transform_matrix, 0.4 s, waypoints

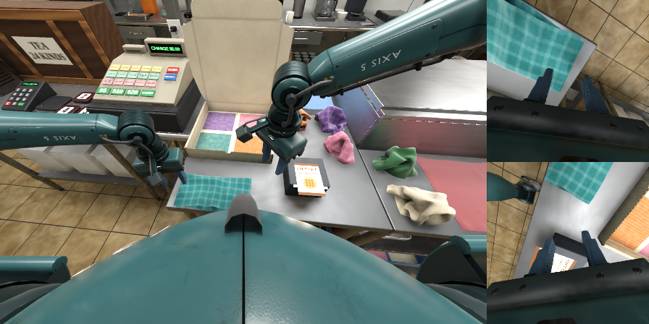R 368 -78 154, 1 0 -100, 83 56 1, 44. L 367 214 64, 0 -3 -100, -15 99 -3, 48. Base. Head 0 52. Camera 104 0 496, 62 0 -79, 0 -100 0
right matrix: -0.560 0.828 0.006 0.368 0.828 0.560 0.004 -0.078 0.000 0.007 -1.000 0.154; gripper: 0.044
left matrix: -0.988 -0.153 -0.002 0.367 -0.153 0.988 -0.032 0.214 0.006 -0.032 -0.999 0.064; gripper: 0.048
base: 0.000 0.000 0.000
head: 0.001 0.908

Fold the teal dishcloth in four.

right matrix: -0.416 0.910 -0.001 0.375 0.910 0.416 0.002 -0.111 0.002 0.000 -1.000 0.172
left matrix: -0.995 0.098 -0.006 0.367 0.099 0.994 -0.055 0.201 0.001 -0.055 -0.998 0.050
head: -0.002 0.906
